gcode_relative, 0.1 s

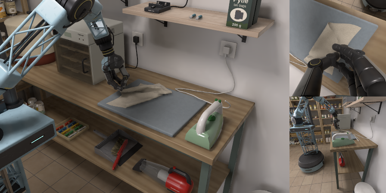R 108 703 950, 31 11 -95, -90 -30 -33, 0, tips 0 -6 175, 30 -8 173, 0 15 180, -30 -8 173. Camera 965 -274 1631, -51 70 -50, 81 59 0

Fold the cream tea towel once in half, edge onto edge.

G91 G1 X0.4 Y-5.3 Z-0.3 A0.0 B-0.2 C0.9 S0.0
